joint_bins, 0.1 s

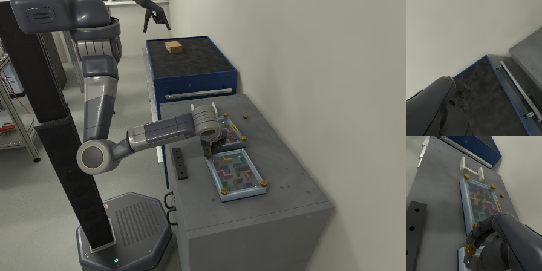R joints -71 -39 99 100 73 -88 -65, 343 -369 51, 0 0 -100, 66 75 0, 15, tips 15 30 125, 24 60 126, 6 61 125, -10 40 66, -21 39 60. L joints 87 93 -65 122 87 -77 30, 402 291 302, 0 0 -100, -99 12 0, 71, tips 15 12 123, 15 -104 124, 6 -44 74, -10 -41 66, -21 -39 60. Torso joints 690. Base. Camera 17 -979 643, 36 72 -60, 90 -44 0

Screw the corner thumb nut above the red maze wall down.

128 128 128 128 128 128 128 0 128 132 127 128 126 127 128 128 127 128 128 127 128 128 128 128 128 128 128 128 128 128 189 128 128 128 128 128 128 128 128 128 128 128 128 128 128 128 128 128 128 128
